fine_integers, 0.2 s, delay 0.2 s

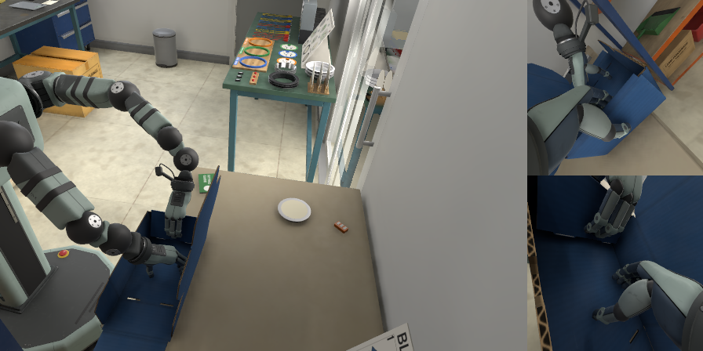R 630 -152 835, 1 1 -100, 81 58 1, 61, tips 12 3 105, 18 75 105, 3 77 106, -11 76 102. L 604 -25 859, 0 -1 -100, -8 100 -1, 31, tips 13 -21 104, 18 -64 105, 3 -65 105, -10 -64 102. Base. Camera 928 -665 1628, -10 77 -62, 98 20 9
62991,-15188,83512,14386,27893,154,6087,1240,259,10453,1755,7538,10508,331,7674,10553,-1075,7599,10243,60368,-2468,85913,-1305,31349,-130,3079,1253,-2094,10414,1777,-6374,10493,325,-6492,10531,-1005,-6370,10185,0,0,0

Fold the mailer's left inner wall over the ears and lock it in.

62951,-15188,83470,14409,27906,100,6009,1236,202,10455,1750,7492,10486,347,7580,10532,-1072,7588,10243,60505,-2367,84225,-1399,31382,64,1532,1463,-3780,9897,1720,-5311,10301,329,-5634,10321,-1005,-6077,10183,0,9,3
